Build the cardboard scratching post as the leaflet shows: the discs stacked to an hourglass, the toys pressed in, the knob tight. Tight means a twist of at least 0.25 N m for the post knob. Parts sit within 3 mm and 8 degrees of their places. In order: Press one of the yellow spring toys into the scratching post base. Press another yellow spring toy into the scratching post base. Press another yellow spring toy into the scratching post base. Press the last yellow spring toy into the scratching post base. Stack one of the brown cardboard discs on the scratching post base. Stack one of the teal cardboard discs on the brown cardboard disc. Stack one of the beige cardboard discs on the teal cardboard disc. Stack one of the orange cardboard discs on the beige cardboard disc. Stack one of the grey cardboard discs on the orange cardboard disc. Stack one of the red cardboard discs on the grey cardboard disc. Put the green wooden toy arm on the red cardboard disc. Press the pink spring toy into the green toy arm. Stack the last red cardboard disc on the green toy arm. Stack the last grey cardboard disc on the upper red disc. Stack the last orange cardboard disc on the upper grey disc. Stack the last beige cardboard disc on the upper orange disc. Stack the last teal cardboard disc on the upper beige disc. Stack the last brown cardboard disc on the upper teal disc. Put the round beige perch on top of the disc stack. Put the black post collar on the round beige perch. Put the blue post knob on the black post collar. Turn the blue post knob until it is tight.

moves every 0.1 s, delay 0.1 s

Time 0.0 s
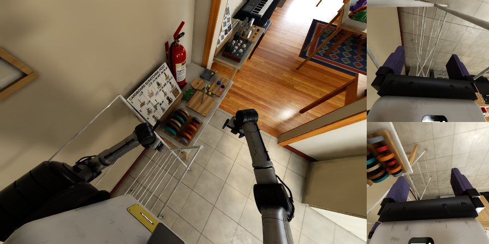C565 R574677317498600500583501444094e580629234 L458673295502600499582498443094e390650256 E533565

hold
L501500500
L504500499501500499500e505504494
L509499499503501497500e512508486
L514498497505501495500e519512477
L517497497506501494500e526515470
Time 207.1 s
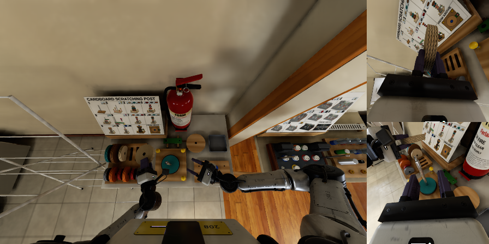C569 R507657255413529541543503590042e627621239 L455658257473526593524595481017e402642166 E500569

L514491493509509513500
L515491492509510512500
L518493491509509512500
L525493490507506509500
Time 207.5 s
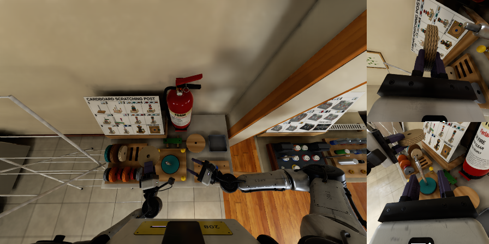C569 R507657255413529541543503590042e627621239 L461655253483509598504600491017e400641167 E500569

L533495489504504505500
L538502491
L537508494
L524510498
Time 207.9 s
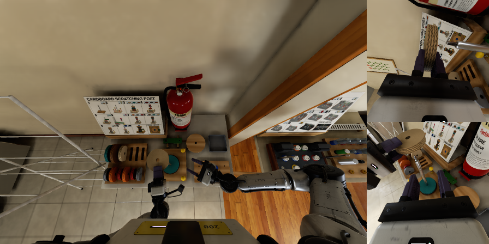C569 R507657255413529541543503590042e627621239 L475654249487503599497600497017e412646166 E500569

L508510499
hold
L499502500
hold
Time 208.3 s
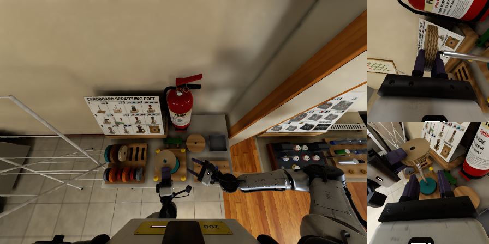C569 R506657255413529541543503590042e627621239 L479658249487503599497600497017e414646166 E500569

hold
L499500500
hold
hold
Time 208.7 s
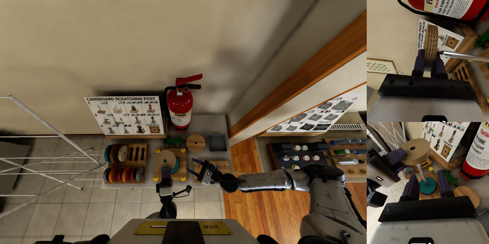C569 R507657255413529541543503590042e627621239 L479658249487503599497600497017e414646166 E500569

L501502499
L501504498
L501504497
L500504498
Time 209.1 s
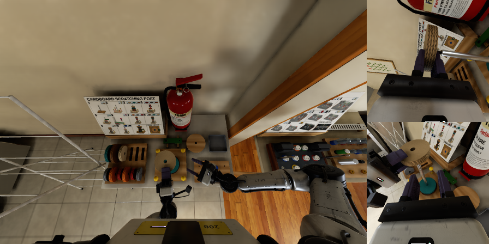C569 R507657255413529541543503590042e627621239 L480659248487503599497600497017e414646166 E500569

L500505499
L500506500
L500506500
L500505500
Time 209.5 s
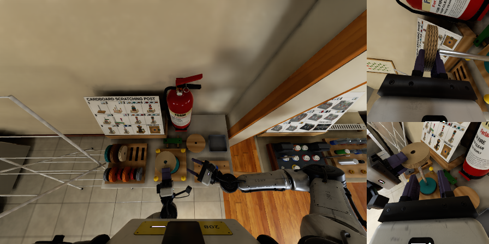C569 R507657255413529541543503590042e627621239 L480661248487503599497600497017e414647166 E500569

L500505500
L500506500
L500506500
L500505500
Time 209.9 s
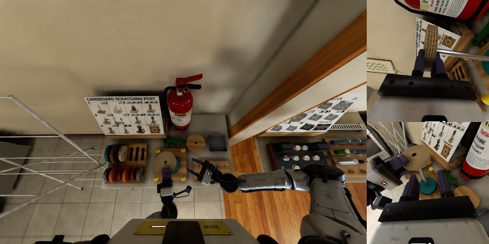C569 R507657255413529541543503590042e627621239 L480663248487503599497600497017e414647167 E500569

L500505500
L500506500
L500506500
L500505500
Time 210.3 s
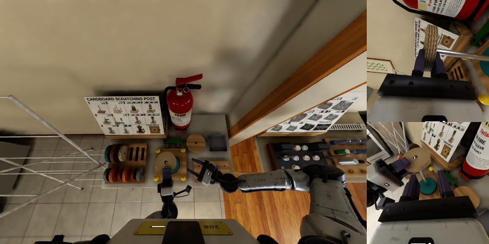C569 R507657255413529541543503590042e627621239 L480666248487503599497600497017e415647167 E500569

L500505500
L500506500
L500506500
L500505500
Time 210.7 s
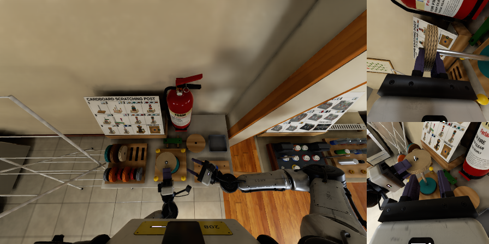C569 R507657255413529541543503590042e627621239 L480668248487503599497600497017e415648168 E500569

hold
hold
hold
L500504500
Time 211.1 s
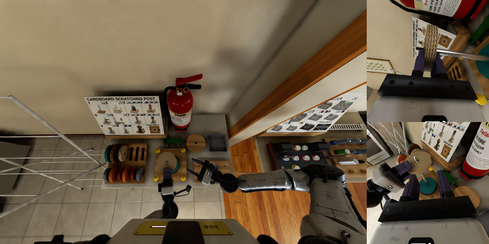C569 R507657255413529541543503590042e627621239 L480669248487503599497600497017e415648168 E500569

L500512499
L500516500
L500518500
L500518500
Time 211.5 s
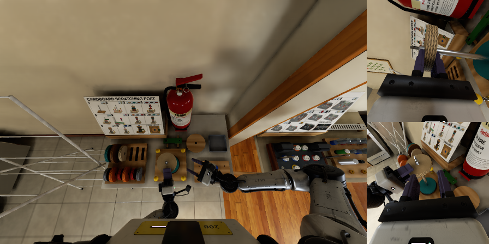C569 R507657255413529541543503590042e627621239 L480674248487503599497600497017e416649169 E500569

L501518500
L501517500
L500517500
L500518500
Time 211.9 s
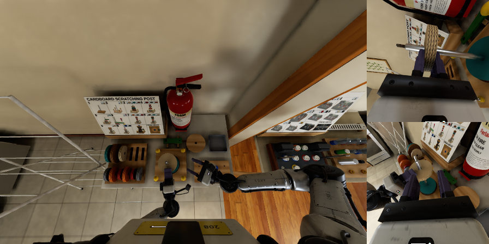C569 R507657255413529541543503590042e627621239 L480682248487503599497600497017e418650171 E500569

L500518500
L500517500
L500517500
L500518500
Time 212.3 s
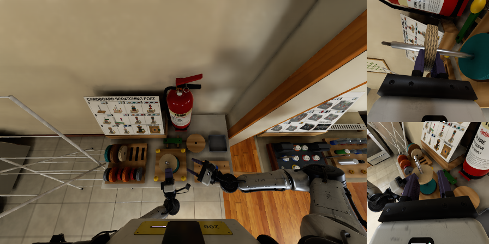C569 R507657255413529541543503590042e627621239 L480690248487503599497600497017e420651174 E500569

L500518501
L500517500
L501517500
L501518500
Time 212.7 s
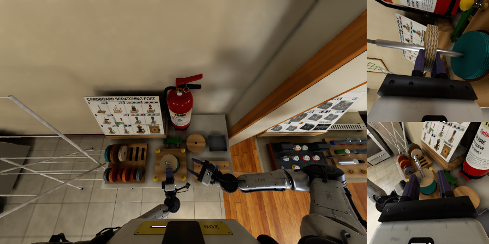C569 R507657255413529541543503590042e627621239 L480697248487503599497600497017e423653176 E500569

L500518500
L500518500
L501518500
L501517500
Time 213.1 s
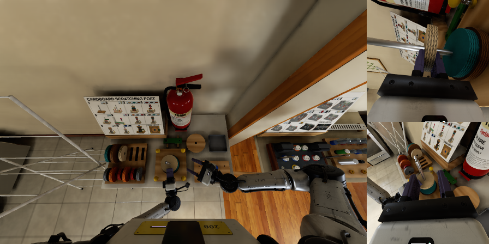C569 R507657255413529541543503590042e627621239 L480705248487503599497600497017e427655179 E500569

L501517500500500500500
L501514500
hold
hold
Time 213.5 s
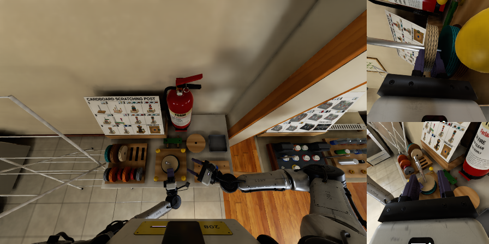C569 R507657255413529541543503590042e627621239 L480711248487502599497600497017e431656182 E500569

hold
L500500500500500500514
L500500500500500500507
hold
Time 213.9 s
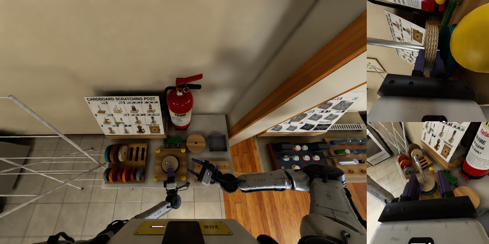C569 R507657255413529541543503590042e627621239 L480711248486503599497600497017e431656182 E500569

hold
hold
hold
L501500497
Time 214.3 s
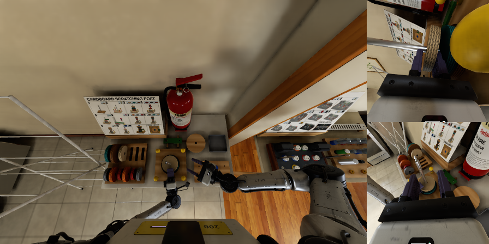C569 R507657255413529541543503590042e627621239 L480711248487503599497600497024e431656182 E500569

L502500491
L503501486
L502501484
L501500485
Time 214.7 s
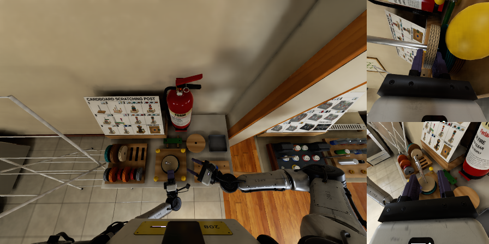C569 R507657255413529541543503590042e627621239 L481712244487503599497600497024e431655179 E500569

L501499485
L501499488
L501500494
hold
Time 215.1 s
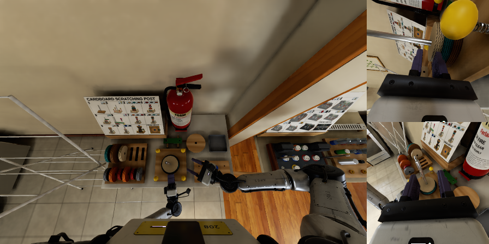C569 R507657255413529541543503590042e627621239 L481711238487503599497600497024e431655177 E500569

hold
hold
L496485498498498497506
L492471497495495495500
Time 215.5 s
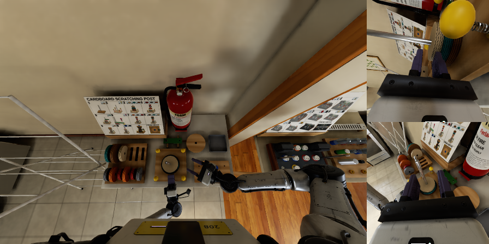C569 R507657255413529541543503590042e627621239 L481711238486503599497600497024e430654175 E500569

L488471496492493492500
L487478498491491490500
L486482501490490489500
L484484501490489489500
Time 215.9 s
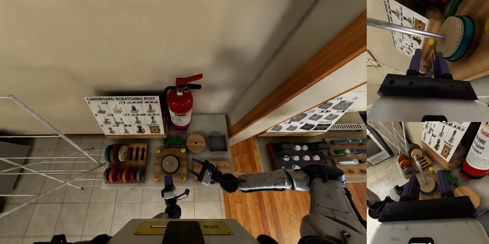C569 R507657255413529541543503590042e627621239 L476699237477517596511598485030e423649166 E500569

L483486500490489489500
L483488500490489489500
L483489501490490489500
L482490501490490489500
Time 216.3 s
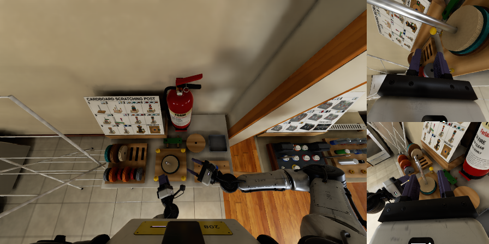C569 R507657255413529541543503590042e627621239 L469693238466536587531591474030e420645160 E500569

L481491501490489489500
L482492501490489489500
L483493502490489489500
L482493502490489489500
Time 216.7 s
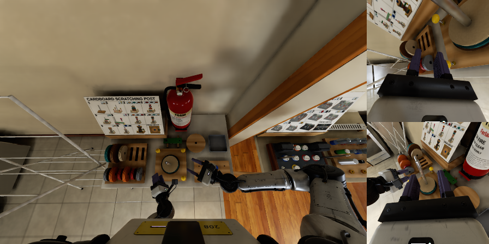C569 R507657255413529541543503590042e627621239 L461689238462555574550580467030e419642155 E500569

L481494502490490489500
L481495502490490489500
L480495502490489489500
L480496502490489489500
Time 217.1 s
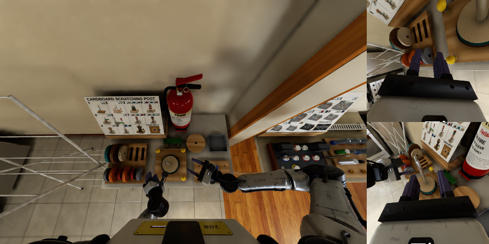C569 R507657255413529541543503590042e627621239 L452686240462573556570563465030e417640154 E500569

L480496502489490489500
L480497503489490489500e491500506
L480497503490490489500
L479498502490489489500
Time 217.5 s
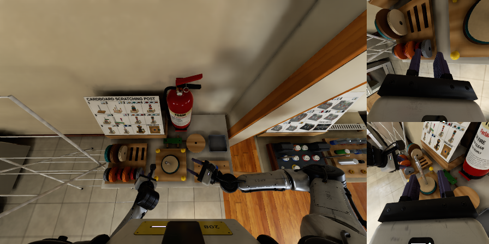C569 R507657255413529541543503590042e627621239 L444685241467585541582547468030e413640156 E500569

L480499501490489489500
L480499501490490489500
L480499501489490489500
L480500501489489489500
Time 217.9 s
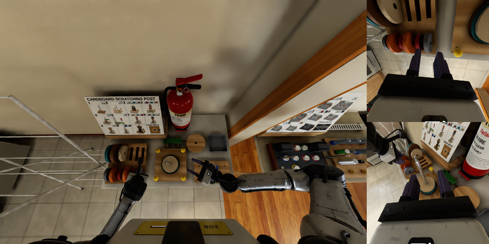C569 R507657255413529541543503590042e627621239 L435684242478595523593528476030e410641158 E500569

L480501501490489489500
L480502500490490489500
L479503499489490489500
L478504500490490489500
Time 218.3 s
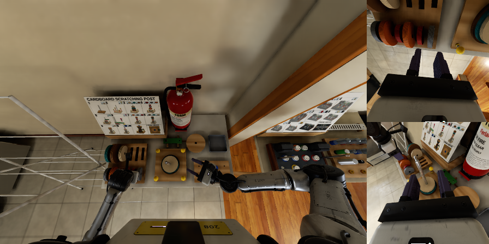C569 R507657255413529541543503590042e627621239 L426685242492600505599509488030e408642162 E500569

L474508501493492492500
L470513501495495495500
L468520500
L469528500
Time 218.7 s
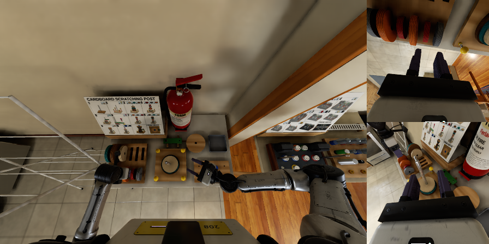C569 R507657255413529541543503590042e627621239 L414690242503600495600497498030e404641164 E500569

L478536498500500500500
L488539499
L496525500
L499508500
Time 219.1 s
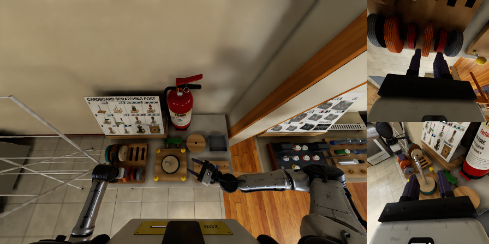C569 R507657255413529541543503590042e627621239 L406705242503600494600496498030e403641165 E500569

L499500500
hold
hold
L500504499500499501500
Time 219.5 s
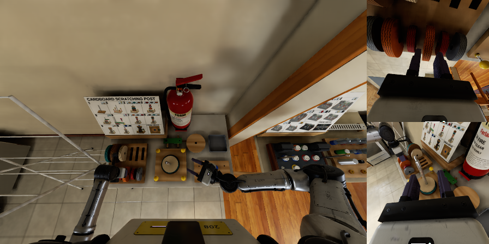C569 R507657255413529541543503590042e627621239 L406705242503600495600497498030e403641165 E500569

L499509497
L499513497
L499514499
L500515500
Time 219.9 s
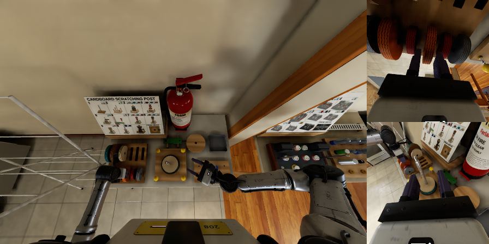C569 R507657255413529541543503590042e627621239 L405710241502600495600498499030e404642165 E500569

L500515499
L500509499
L500503500
hold
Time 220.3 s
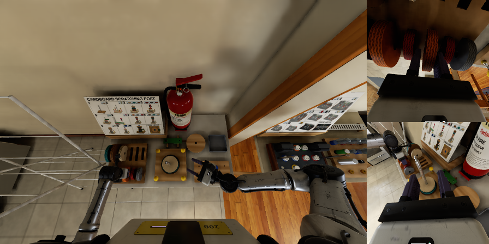C569 R507657255413529541543503590042e627621239 L405714241502600495600498499030e405643166 E500569

hold
L500500500500500501495
hold
L500499500500500500495
hold
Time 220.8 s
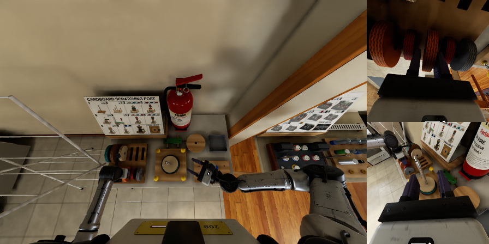C569 R507657255413529541543503590042e627621239 L405714241501600495600498499030e405643166 E500569

L500500500500500500495
hold
hold
L500500500500500500495
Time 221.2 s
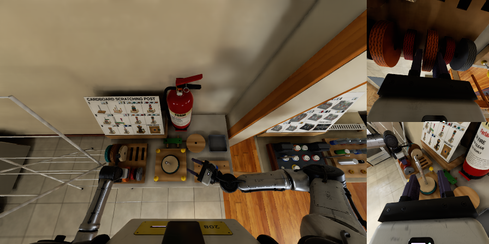C569 R507657255413529541543503590042e627621239 L405714241502600495600498499024e405643166 E500569

L500500500500500500495
hold
L499500500500500500495
hold
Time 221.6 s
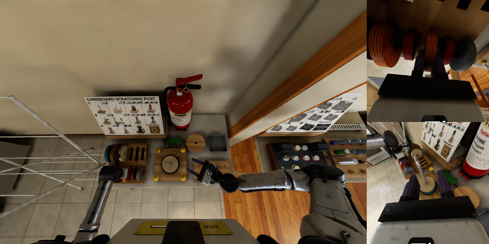C569 R507657255413529541543503590042e627621239 L405714241502600495600498499018e405643166 E500569

L499500500500500500495
L500500500500500500504
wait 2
L500494499
L500486499
L500473499
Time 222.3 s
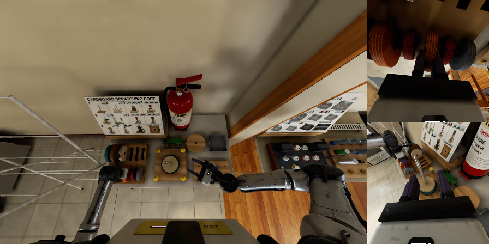C569 R507657255413529541543503590042e627621239 L406712241502600495600498499017e405642165 E500569

L500463499
L499458499
L499458500501501501500
L503465502504504504500
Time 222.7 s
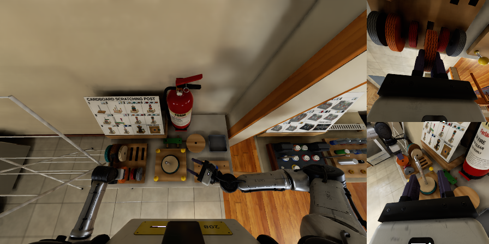C569 R507657255413529541543503590042e627621239 L405696240502600495600498499017e401638162 E500569

L508473504508508508500
L512480506510510511500
L514482508510510511500
L516484510510510511500
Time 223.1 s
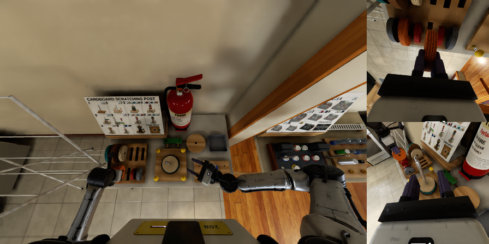C569 R507657255413529541543503590042e627621239 L409685242489599507599512488017e400636159 E500569

L517485511510510511500
L518486511510510511500
L519486511510510511500
L520486510510511511500
